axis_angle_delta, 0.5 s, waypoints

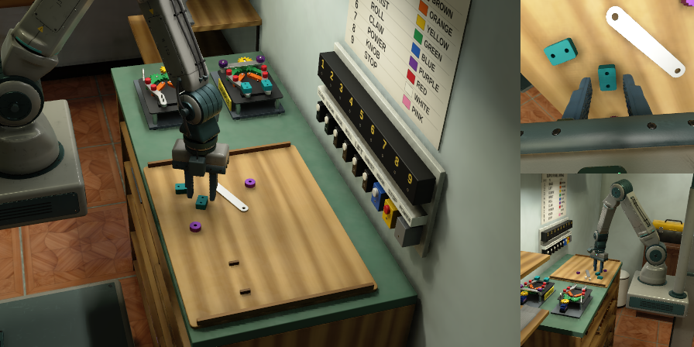R 408 -160 42, 0 0 -100, 90 -43 0, 37. Base. Camera 127 -1375 1038, 26 76 -60, 95 -30 3

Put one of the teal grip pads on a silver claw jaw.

position: 0.0 0.0 -1.8
base: 0.0 0.0 0.0
